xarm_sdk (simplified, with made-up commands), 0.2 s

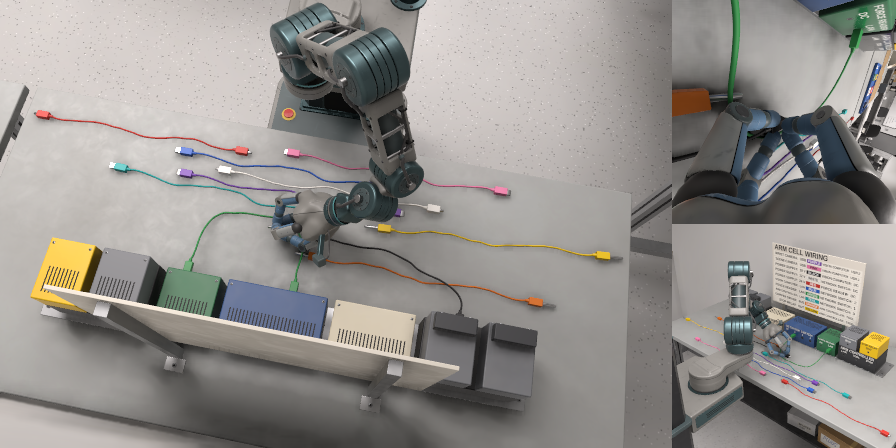R 520 -27 28, 6 -72 -69, -67 -54 51, 10, tips 0 -20 156, 9 0 151, 0 9 151, -20 0 156. Base. Camera 927 153 1248, -33 -5 -94, -17 98 1
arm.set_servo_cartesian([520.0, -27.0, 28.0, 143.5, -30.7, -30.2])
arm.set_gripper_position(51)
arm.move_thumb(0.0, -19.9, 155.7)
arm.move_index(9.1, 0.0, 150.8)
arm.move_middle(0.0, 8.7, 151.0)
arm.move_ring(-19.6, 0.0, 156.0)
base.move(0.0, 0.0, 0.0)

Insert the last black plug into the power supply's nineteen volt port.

arm.set_servo_cartesian([520.1, -26.9, 28.9, 143.5, -30.7, -29.7])
arm.set_gripper_position(0)
arm.move_thumb(0.0, 2.1, 143.7)
arm.move_index(-10.9, 0.0, 136.8)
arm.move_middle(0.0, -11.4, 137.0)
arm.move_ring(12.4, 0.0, 135.0)
base.move(-0.1, 0.0, 0.0)
